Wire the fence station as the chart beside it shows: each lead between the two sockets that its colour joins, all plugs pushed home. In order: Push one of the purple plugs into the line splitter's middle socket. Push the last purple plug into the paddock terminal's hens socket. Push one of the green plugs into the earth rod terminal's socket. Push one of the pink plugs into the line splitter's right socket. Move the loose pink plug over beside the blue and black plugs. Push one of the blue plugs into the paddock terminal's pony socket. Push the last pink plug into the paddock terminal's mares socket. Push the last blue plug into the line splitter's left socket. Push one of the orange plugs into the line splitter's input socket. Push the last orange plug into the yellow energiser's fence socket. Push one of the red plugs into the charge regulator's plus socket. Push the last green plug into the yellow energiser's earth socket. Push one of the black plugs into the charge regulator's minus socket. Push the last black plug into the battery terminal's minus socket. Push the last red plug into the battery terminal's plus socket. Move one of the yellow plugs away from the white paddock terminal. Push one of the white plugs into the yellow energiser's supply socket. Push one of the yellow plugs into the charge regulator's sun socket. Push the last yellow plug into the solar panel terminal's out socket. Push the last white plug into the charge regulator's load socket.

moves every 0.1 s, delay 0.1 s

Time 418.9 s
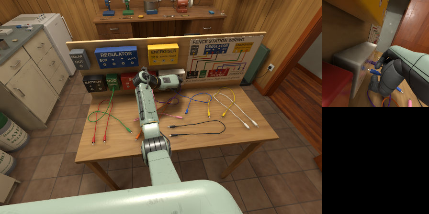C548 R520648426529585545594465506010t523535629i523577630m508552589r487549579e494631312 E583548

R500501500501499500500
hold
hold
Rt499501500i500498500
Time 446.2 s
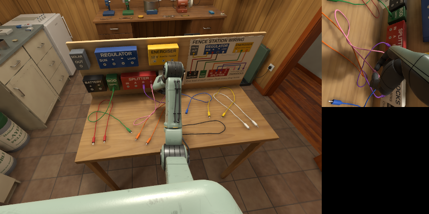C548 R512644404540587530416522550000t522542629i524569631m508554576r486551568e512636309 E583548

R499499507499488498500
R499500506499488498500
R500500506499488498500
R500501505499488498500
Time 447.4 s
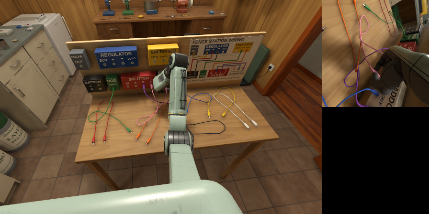C548 R511646414528584546406533498000t522542629i524569631m508554576r486551568e515625317 E583548

R498501512500496499500t500503498i501496498m500499500
R498500512m500499501r500500501
R498500509t500504498m500500502
R499500507
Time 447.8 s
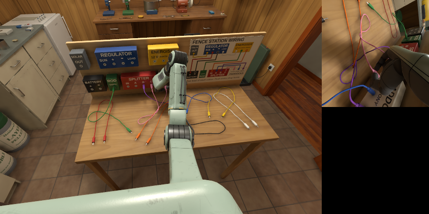C548 R511646419526584548407535491000t523542629i525568631m508553576r486551568e515620320 E583548

R499499505m500500501r500499501
hold
Rm500499501
hold
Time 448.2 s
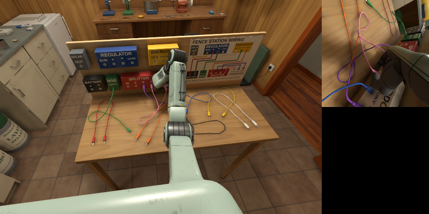C548 R510646421526584548407535491000t523542629i525568631m508554578r486550569e515618322 E583548

hold
R500501500499502500500
R499502501499503500500
R498501502499503500500
R498500502499502499500
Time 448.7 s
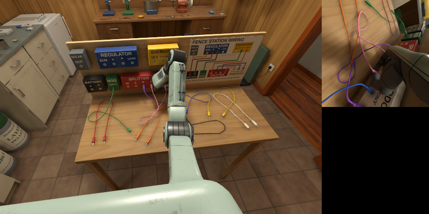C548 R510647422527584547406534493000t522542629i525568631m508553578r486550569e515618322 E583548

R499500501
R500500501
R500500502
R500500502
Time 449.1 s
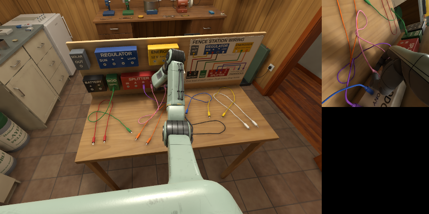C548 R510647422529584545407535494000t522542629i525568631m508553578r486550569e514617323 E583548

R500500502
R500499502
R500499502
R500500502
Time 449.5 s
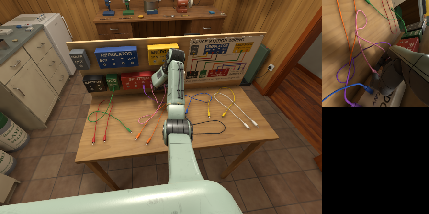C548 R510647423529584545407535494000t523542629i525568631m508553578r486550569e514616323 E583548

hold
Rr500500501
hold
Rt500504498
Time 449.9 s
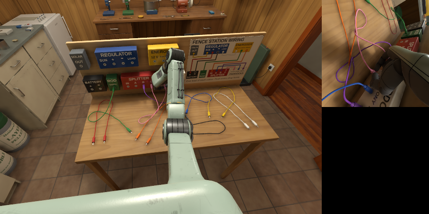C548 R510647424529584545407535494000t523542629i525568630m508553578r486550569e514615323 E583548

Rt500503499
Rt500501500i500499500
Rt500499500i500501500
hold
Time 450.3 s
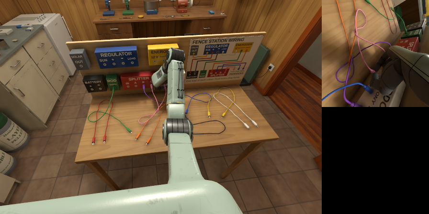C548 R510647424529584545407535494000t523542629i525567630m508553578r486550570e514615323 E583548

hold
Rt500498500i500502500
Rt500497500i500503500
Rt500495500i499506500m500500502r500499501
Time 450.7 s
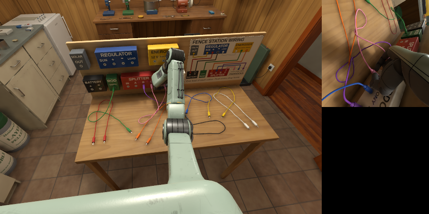C548 R510647424529584545407535494001t522541629i525569630m508553578r486550570e514615323 E583548

Rt500497500i499505500m500499506r500498506
Ri499504500m500500507r500499507
Rm500500507r500500507
Rm500500505r500501507
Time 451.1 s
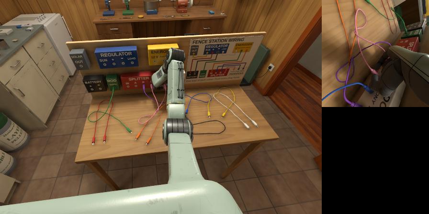C548 R510647424529584545407535494007t522537629i524575630m508552584r486548575e514616323 E583548

Rr501500507
R498502500500500500500r501500506
R498504498501499500500r500501505
R498505497502498500500
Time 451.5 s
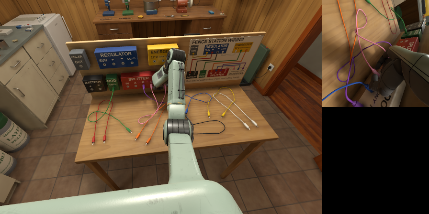C548 R510647424528584546406535494008t522537629i524576630m508552589r487547581e514616323 E583548

R499505497503498500500
R501504496503498500500r500501498
R502504495503498500500m500500501r500500496
R502503495503498500500
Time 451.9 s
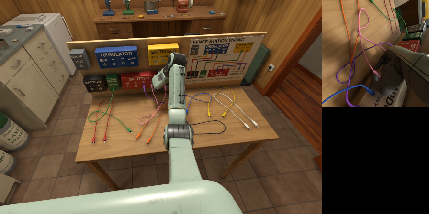C548 R510649422526582550406534493008t522537629i524576630m508552589r487549584e515621320 E583548

R501504496503497501500r500499498
R501503497
Rr500500499
hold
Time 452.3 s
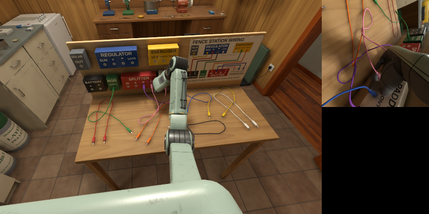C548 R511651421524580555406534491008t522537629i524576630m508552590r487548580e516625317 E583548

hold
Rt500502500i500498500
Rt500504500i500495500
hold
Rt500503500i501495500
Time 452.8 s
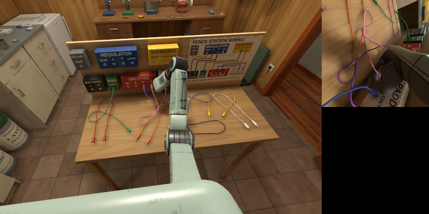C548 R511651421524580554406534491003t522540629i524573630m508552590r487548580e516625317 E583548

Rt500502500i501495500
Rt500502500i501495500
Rt500503500i500495500
Rt500504500i500495500
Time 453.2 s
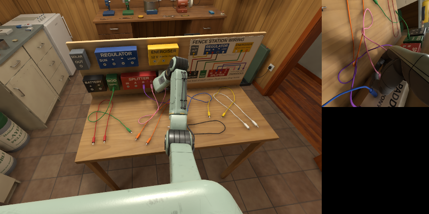C548 R511651421524580554406534491000t522542629i525567630m508552590r487548580e516625317 E583548

Rt500500499i500499500
Rt500504498i501496498m500500498r500500499
Rt501508496i502493496m500500496r500500496
Rt501511495i502491495
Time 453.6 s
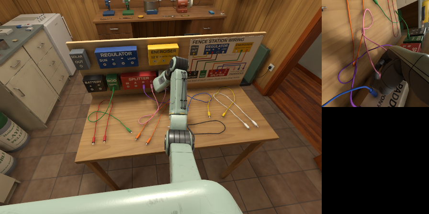C548 R511651421524580554406534491000t522544629i525564630m508552588r487548579e516625317 E583548

Rm500500496r500500496
Rm500500496r500500497
Ri501491495m500500496r500500497
Rm500500496r500501497
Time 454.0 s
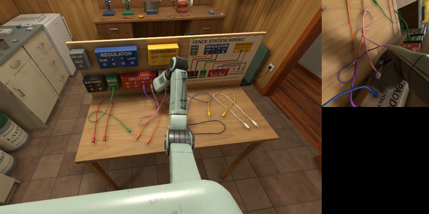C548 R511651421524580554406534491000t523545628i526564630m508552583r487549574e516625317 E583548

R499499500m500500496r500501497
R499498500t501510495m500500496r500501497
R499496500r500501497
R499496501m500501498
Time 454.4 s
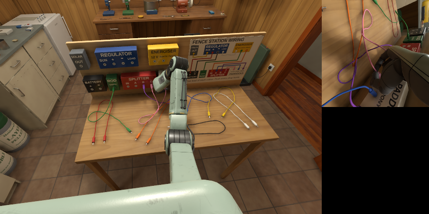C548 R510650421524580554406534491000t523545628i526563630m508552578r487550570e516625317 E583548

R499496501r500501498
R498497502m500502499r500502499
R498497502m500501499
R499499503t501509496
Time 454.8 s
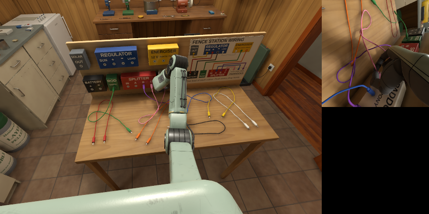C548 R510649421524580554406534491000t523546627i526563630m508554576r487552568e515624318 E583548

hold
R499500504i500493497
R499499504t500507497
R499499503t501508497i501492496
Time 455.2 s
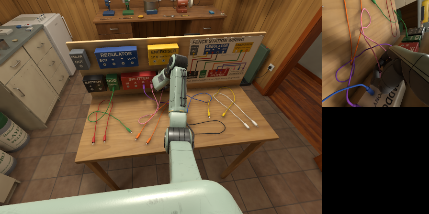C548 R510649422524580555406534491000t522548627i526560629m508554576r487552568e515623319 E583548

R499499502t501507498i501494497
R500499503t501504499i501496498r500500499
R500500503
R500500502
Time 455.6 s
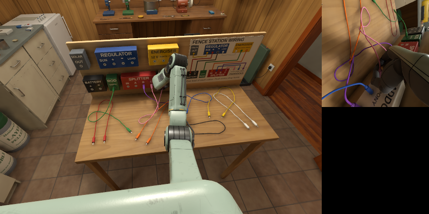C548 R510648424524580555406534491000t522549628i526560630m508554576r487552567e515622320 E583548

R499500502
R499500503
Rt501505498i501495497
R500499501t501506497i501494496
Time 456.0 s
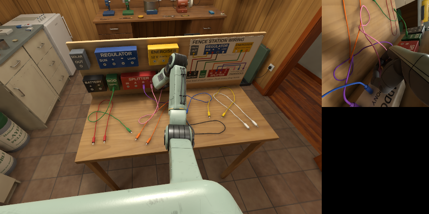C548 R510649425524580555406534491000t523549628i526560630m508554576r487552567e515621320 E583548

Rt501507497i501493496
Rt501508496i501492495
Rt501509495i501491494
hold
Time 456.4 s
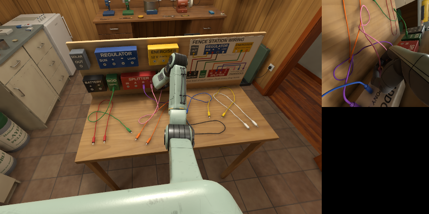C548 R510649425524580555406534491000t522549628i526560630m508554576r487552567e515621320 E583548

R500500500500500499500t501509496
Rt500506497i498495497
R501501500501500499500t499504498i497497498
hold
